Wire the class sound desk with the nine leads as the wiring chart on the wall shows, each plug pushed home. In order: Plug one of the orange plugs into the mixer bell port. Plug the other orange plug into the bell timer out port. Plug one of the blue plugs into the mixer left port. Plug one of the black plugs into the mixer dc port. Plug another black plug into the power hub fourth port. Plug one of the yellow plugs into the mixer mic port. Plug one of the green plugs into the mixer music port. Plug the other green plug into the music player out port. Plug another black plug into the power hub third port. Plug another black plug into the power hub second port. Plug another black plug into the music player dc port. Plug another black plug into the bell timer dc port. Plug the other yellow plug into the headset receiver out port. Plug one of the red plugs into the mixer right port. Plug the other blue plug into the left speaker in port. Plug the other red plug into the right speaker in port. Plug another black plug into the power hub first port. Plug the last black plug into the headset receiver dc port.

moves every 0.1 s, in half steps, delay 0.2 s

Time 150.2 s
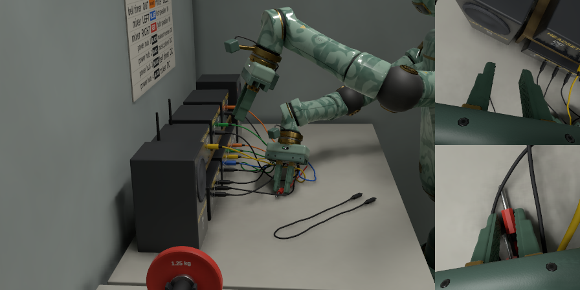C517 R539650630478586455410500543019e599607708 L509583578456590495490500599030e590562546

hold
hold
hold
hold
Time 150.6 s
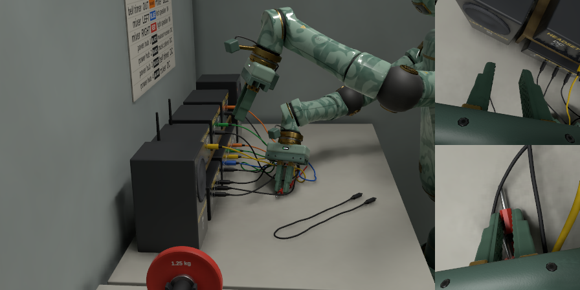C517 R539650630478586455410500543013e599607709 L509583578456590495490500599030e590562546

hold
R503476504
R505452507
R516428508e487470527
R526414515500504500500
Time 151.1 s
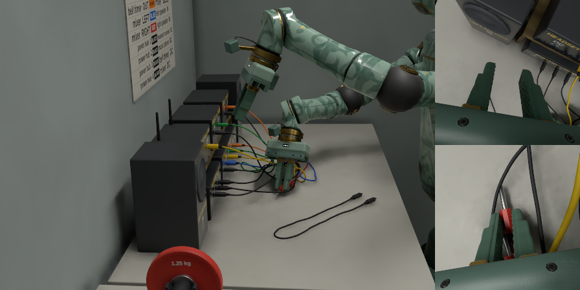C517 R539647631478586455410500544013e599607709 L509583578456590495490500599030e590563546

R523426554500520500500
R514446589499536497500
R507460608499542497500
R502470613501544498500
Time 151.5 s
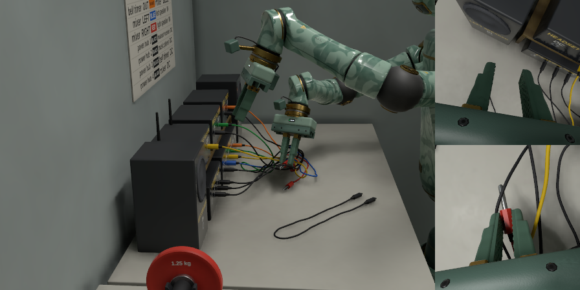C517 R543631639472586458415499553013e596601719 L509583578456590495490500599030e590562546

R502476617500546500500
R504482618500546500500
R502488622501546498500
R502490622501548498500
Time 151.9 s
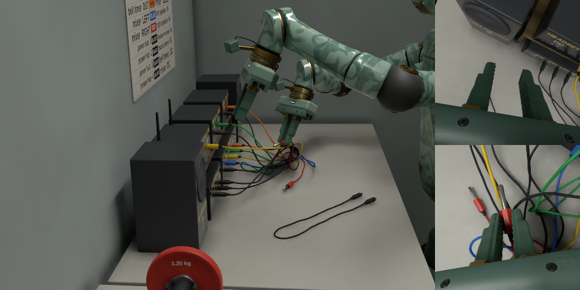C517 R544625664460586468438500578013e598599740 L509583578456590495490500599030e590562546

R504490623501548498500
R507490620503546499500
R507488620503546499500
R503486620501546498500
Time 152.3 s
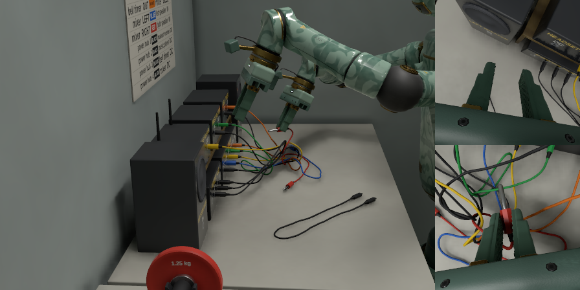C517 R544622690451586484469500595013e605595757 L509583578456590495490500599030e590562546

R495492618501546498500
R484506608500542500500
R462534577502528501500
R438562543503514499500
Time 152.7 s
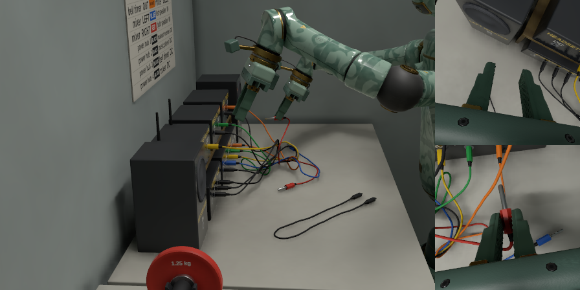C517 R544621716449586502504501600013e613591770 L509583578456590495490500599030e590562546

R430576519
R433574509
R448556506
R463536502
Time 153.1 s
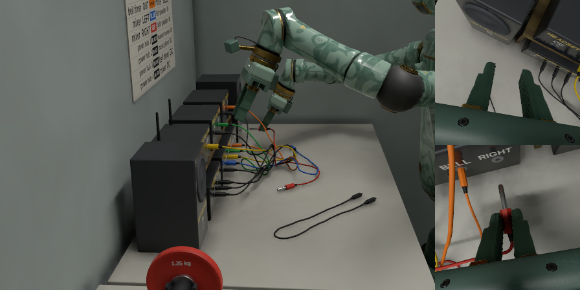C517 R531635725451587507514500599013e613596768 L509583578456590495490500599030e590562546

R480518499
hold
hold
hold
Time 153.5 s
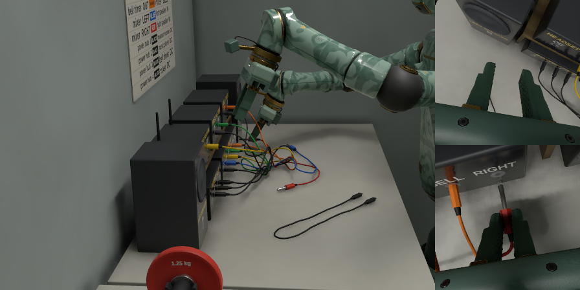C517 R524642726450587508514500599013e611600763 L509583578456590495490500599030e590562546

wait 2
R500500500
R495500502499500497500
R490500502500500496500
R490498502
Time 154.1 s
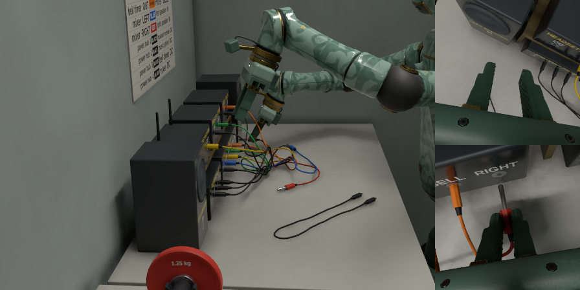C517 R524642726450587507514500599013e610600763 L509583578456590495490500599030e590562546

R490498502
R490498502500500500500
R490498502
R489498504
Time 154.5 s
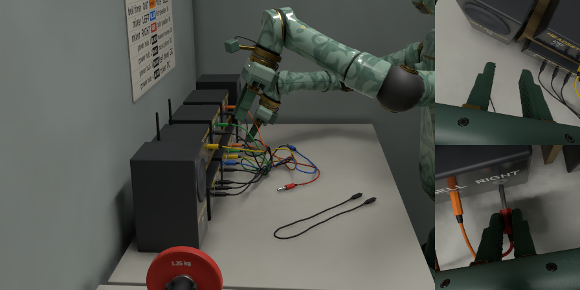C517 R521642726452588507514500599013e609600761 L509583578456590495490500599030e590562546

R490498502
R490500502
R490500502
R490500502
